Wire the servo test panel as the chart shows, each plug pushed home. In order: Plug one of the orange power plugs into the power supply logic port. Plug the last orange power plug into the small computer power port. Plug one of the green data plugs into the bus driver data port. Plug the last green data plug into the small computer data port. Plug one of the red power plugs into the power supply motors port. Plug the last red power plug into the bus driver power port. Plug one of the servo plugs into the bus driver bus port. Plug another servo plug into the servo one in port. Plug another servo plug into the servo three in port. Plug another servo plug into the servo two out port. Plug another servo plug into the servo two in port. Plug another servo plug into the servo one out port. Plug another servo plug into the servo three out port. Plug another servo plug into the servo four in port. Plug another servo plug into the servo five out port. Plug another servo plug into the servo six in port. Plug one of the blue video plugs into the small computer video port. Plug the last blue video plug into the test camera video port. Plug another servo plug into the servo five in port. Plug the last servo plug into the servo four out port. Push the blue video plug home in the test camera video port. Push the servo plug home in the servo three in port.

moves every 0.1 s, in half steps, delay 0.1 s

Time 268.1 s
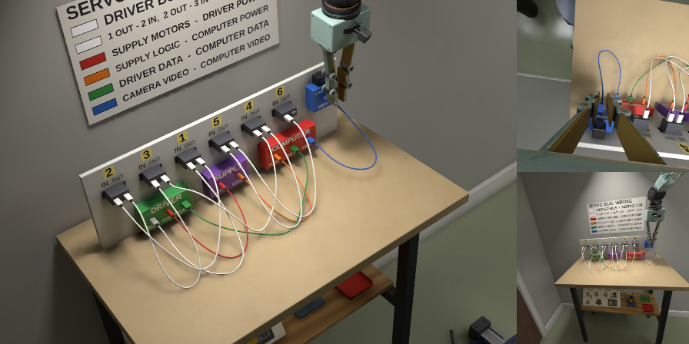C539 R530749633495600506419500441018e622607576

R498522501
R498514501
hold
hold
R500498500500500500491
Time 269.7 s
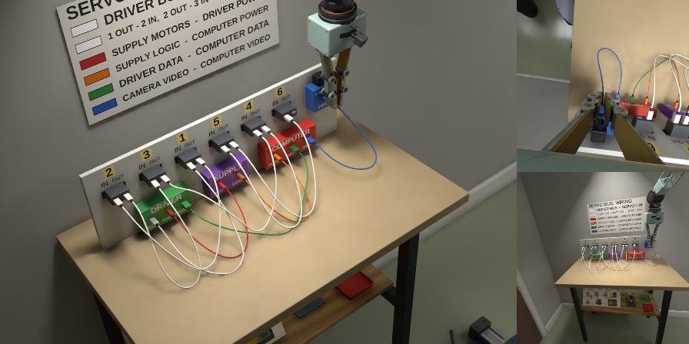C539 R528753635496600504419500441008e618609579

hold
hold
hold
R497500504
R502500495504500503508
R503500494
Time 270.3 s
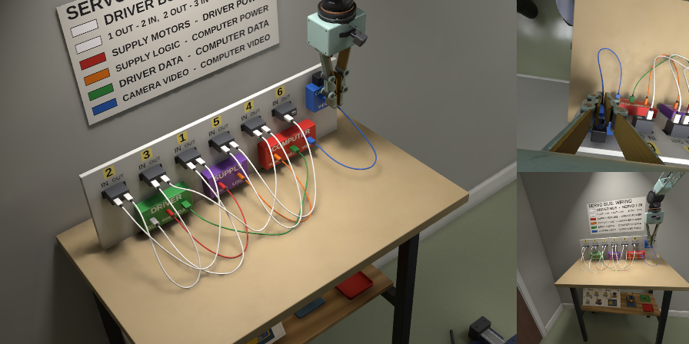C539 R528753635496600504419499441008e618609579

R503500494
hold
hold
hold
hold
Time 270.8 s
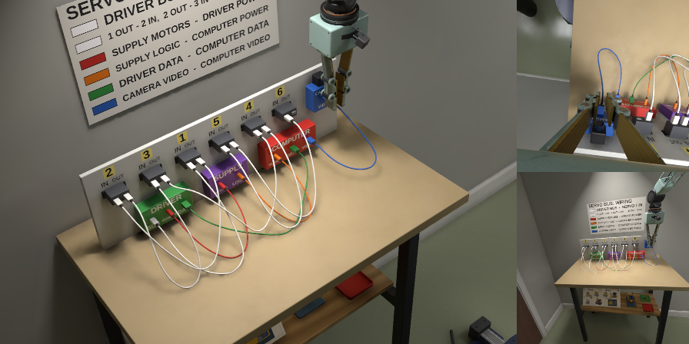C539 R529753634495600505419500441016e619608578

hold
R503478496500500500505
R500456487
R474458464
R441480443
R417492433502500499497
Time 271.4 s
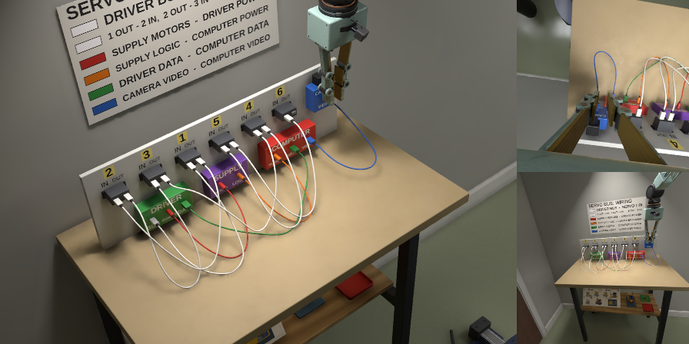C539 R525746628495600505419499441021e621606575

R413494433500500500500
R410498436
R412502440498500501500
R410506439
R408508440
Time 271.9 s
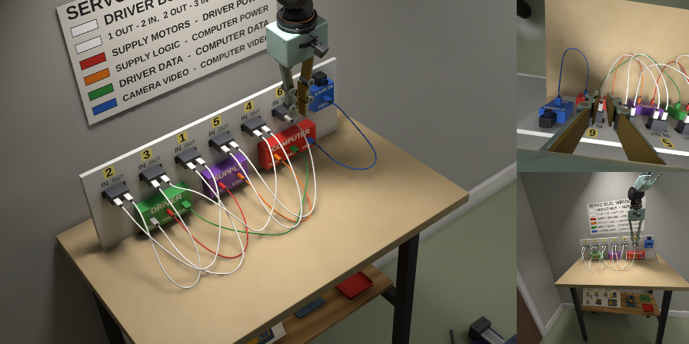C539 R504745613497600507419501441018e607612569

R409506437
R409502433
R413502433
R417504435
R417500435
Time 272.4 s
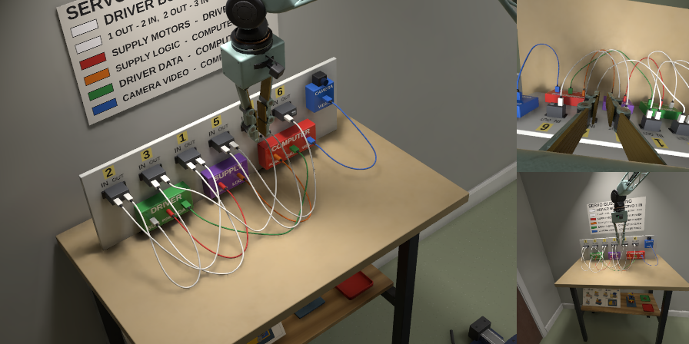C539 R477745594497600507419502442018e589623563

R417496435
R416498438
R412504440
R411508438
R412506435
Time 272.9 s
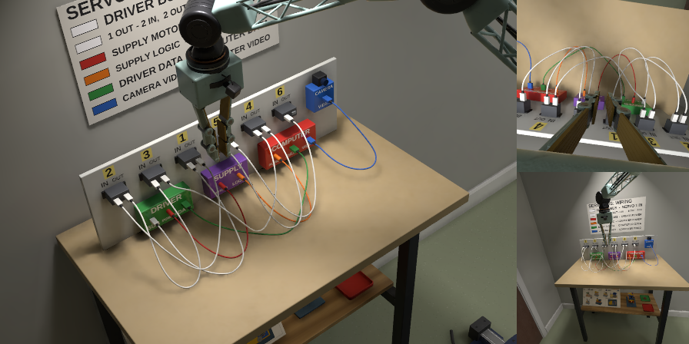C539 R457745578497600506419501442018e573636555

R410502436
R410500439
R414502443
R422508450
R443522469
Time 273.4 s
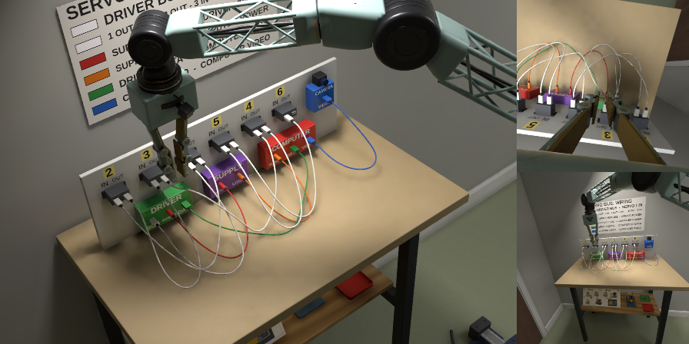C539 R431745560497600506419501442018e553660548

R465530489
R483520502
hold
hold
hold
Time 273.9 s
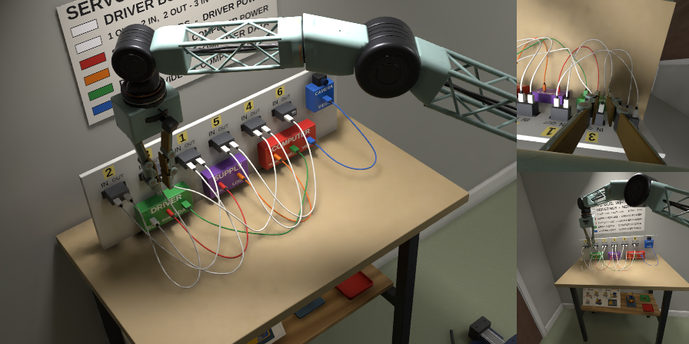C539 R425749557496600506419500441018e544673546

R501512502
R501524502
R498522501
R498514501
hold
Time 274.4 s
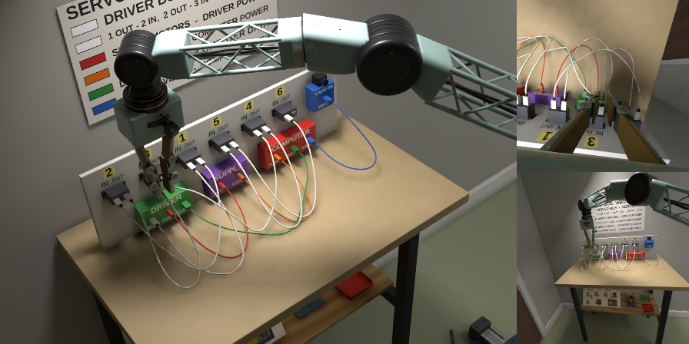C539 R425753558496600506419500441018e545672546

hold
R500500500
R500500500500500500491
hold
hold
hold
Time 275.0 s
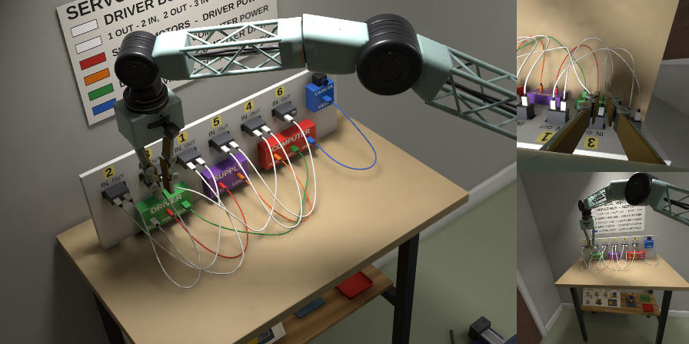C539 R425753558496600506419500441018e545672546

hold
hold
R499500503
R497500506
R492502511
R493502513
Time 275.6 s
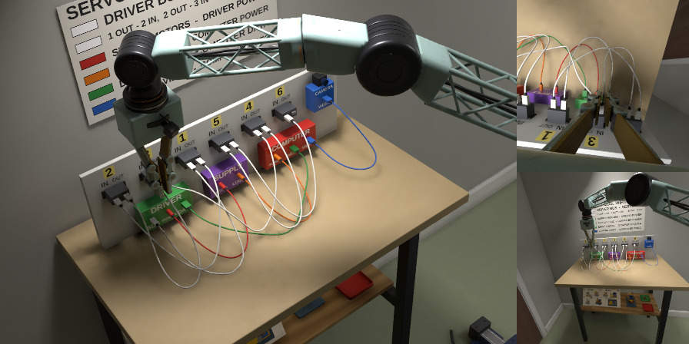C539 R424753559495600506419500441008e545672546

R495500512
R493498513
R490502512
hold
hold
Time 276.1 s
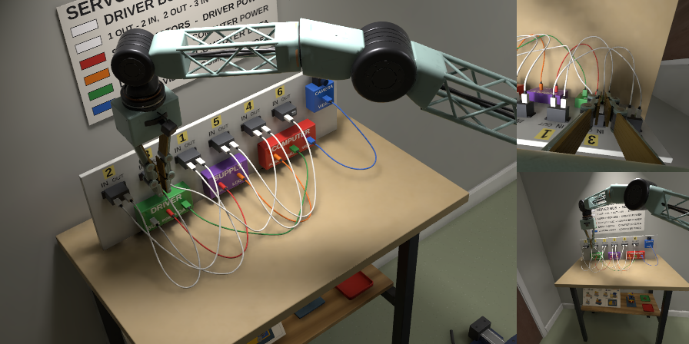C539 R423753559497600505419500441008e543676547

hold
R499502503
R504502495502500504508
R506500495
R504500495
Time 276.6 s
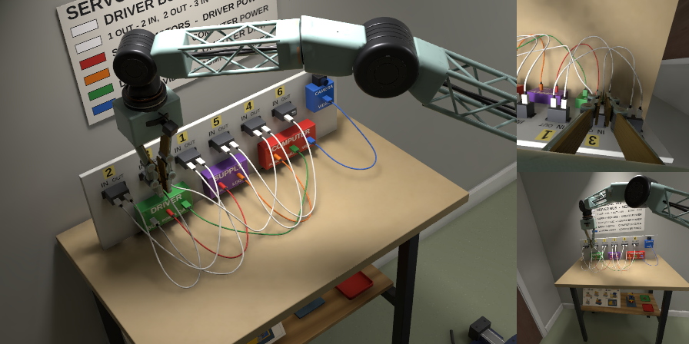C539 R424753559496600505419500442008e544674547

hold
hold
hold
hold
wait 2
R504484495
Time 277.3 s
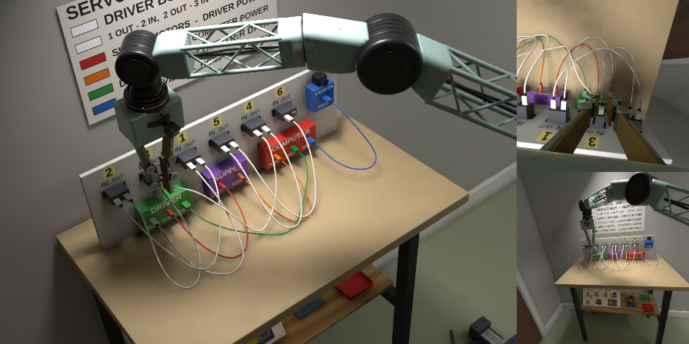C539 R424753558495600505419499441016e545672547

R508468489500500500540
R524454481503500501540
R538456473503500501540
R545454465504500503540
R538460464504500503539
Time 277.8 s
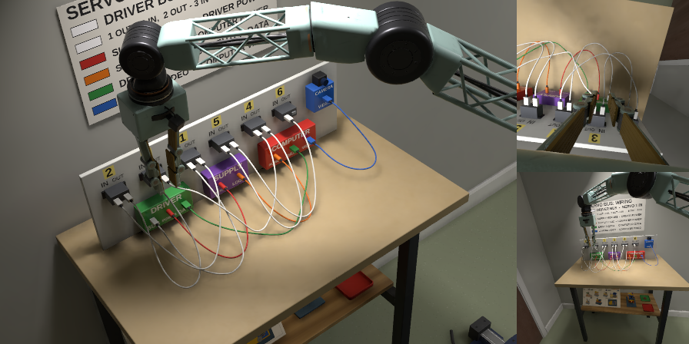C539 R429745555495600506419499442036e551662544

R527470474
R519480488502500499500
R509492495
hold
R500500500
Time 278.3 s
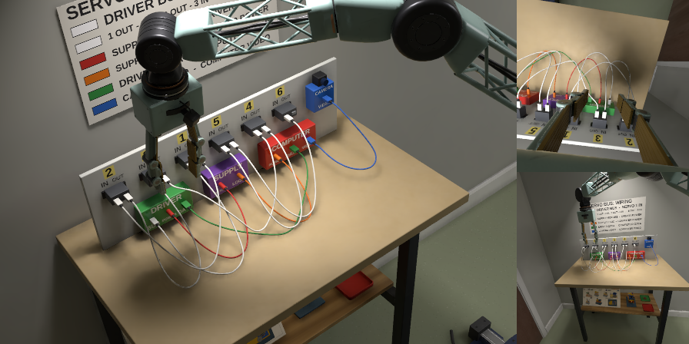C539 R436738549493599509419499441075e559650540

hold
hold
hold
hold
hold
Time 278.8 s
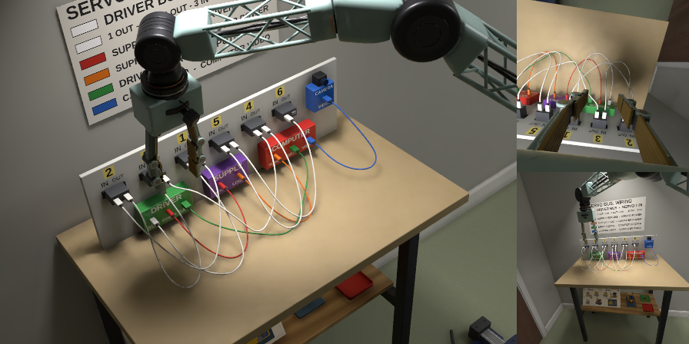C539 R436738549493599509419500441075e559651540

hold
hold
hold
hold
hold
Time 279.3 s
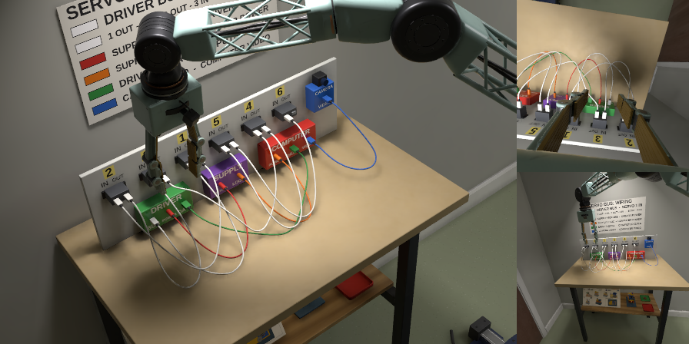C539 R436738549493599509419500441075e559651540

done
